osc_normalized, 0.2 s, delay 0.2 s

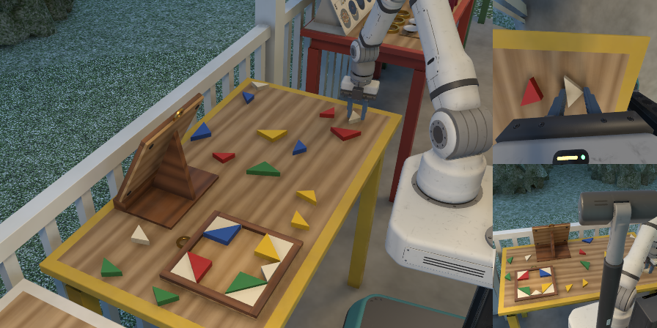R 352 -402 24, 0 0 -100, -100 0 0, 33. Base. Camera 142 1140 960, 29 -75 -60, -94 -35 -1

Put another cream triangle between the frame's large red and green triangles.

[0.006, 0.024, 0.131, 0.000, 0.001, 0.020, 0.47, 0.000, 0.000, 0.000]
